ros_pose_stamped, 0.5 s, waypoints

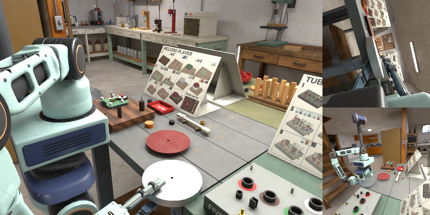R 163 -239 13, 98 20 1, 0 -1 100, 44. Base. Camera -134 -642 487, 56 73 -40, 79 -61 0
pose: {position: {x: 0.1627, y: -0.2386, z: 0.0134}, orientation: {x: 0.448, y: 0.545, z: 0.551, w: 0.446}}
gripper: {position: 0.0439}
base: {forward: 0.0000, left: 0.0000, turn_left: 0.000}

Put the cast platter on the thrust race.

pose: {position: {x: 0.1658, y: -0.2382, z: 0.0134}, orientation: {x: 0.448, y: 0.546, z: 0.550, w: 0.447}}
gripper: {position: 0.0339}
base: {forward: 0.0000, left: -0.0001, turn_left: 0.000}
